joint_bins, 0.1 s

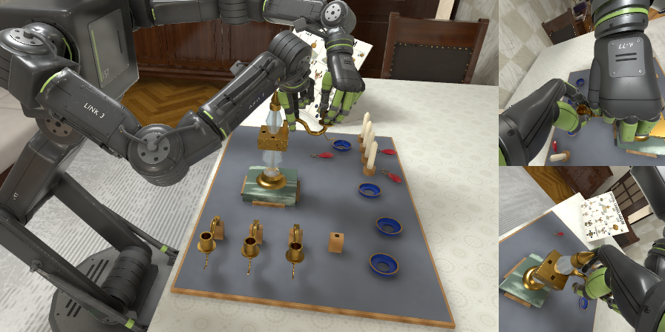R joints 66 21 -45 83 82 -85 -46, 536 -36 213, 17 6 -98, -4 100 5, 29, tips 15 24 125, 24 69 125, 6 69 126, -10 40 66, -21 39 60. L joints 96 5 -97 38 131 -65 -34, 614 -34 230, -20 -11 -97, -44 90 -2, 15, tips 16 -30 124, 23 -59 126, 6 -60 125, -10 -43 56, -22 -42 51. Torso joints 395. Base. Camera 549 -860 616, -11 83 -54, 99 14 1

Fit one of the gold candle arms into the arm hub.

130 128 128 128 129 127 129 79 128 128 128 128 128 128 128 128 128 128 128 128 128 128 128 128 129 128 129 128 128 128 1 127 129 129 128 128 128 128 128 128 128 128 128 128 128 128 128 128 128 128
